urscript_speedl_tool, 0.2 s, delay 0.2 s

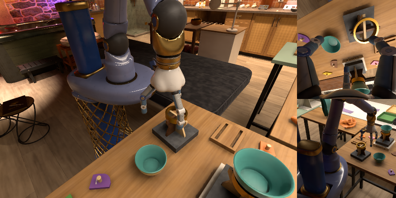R 41 309 365, 0 100 0, 100 0 -10, 122, tips 0 -69 147, 59 34 147, -60 34 147. Base. Camera 488, -3 59 81, 100 5 0

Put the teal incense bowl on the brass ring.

speedl(in_tool([-0.130, -0.069, 0.044, 0.00, 0.00, 0.00]), a=5)
rq_move(36)
set_thumb([0.000, 0.000, 0.000])
set_index([0.000, 0.000, 0.000])
set_middle([0.000, 0.000, 0.000])
set_base([0.000, 0.000, 0.00])
